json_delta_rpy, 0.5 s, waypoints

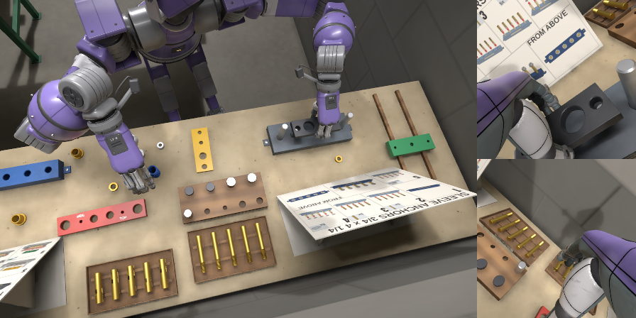R 480 -227 249, 0 0 -100, 100 0 0, 96, tips 15 -12 123, 21 106 124, 4 106 125, -13 107 122. L 509 302 88, 0 3 -100, -98 21 0, 50, tips 15 -16 124, 24 -80 125, 7 -80 125, -10 -43 56. Base. Camera 748 -120 920, -27 16 -95, 41 91 4

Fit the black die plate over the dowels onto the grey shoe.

{"right": {"position": {"x": -0.4, "y": -0.3, "z": 0.2}}, "left": {"position": {"x": -1.3, "y": -0.6, "z": -4.5}, "rotation": {"roll": 0.9, "pitch": 0.2, "yaw": 0.0}, "grip": 0.36, "thumb": {"thumb_x": 2.9, "thumb_y": -35.0, "thumb_z": -10.2}, "index": {"index_x": -2.4, "index_y": 19.4, "index_z": -3.9}, "middle": {"middle_x": -0.8, "middle_y": 19.0, "middle_z": -5.2}, "ring": {"ring_x": 0.0, "ring_y": 0.4, "ring_z": 0.3}}}
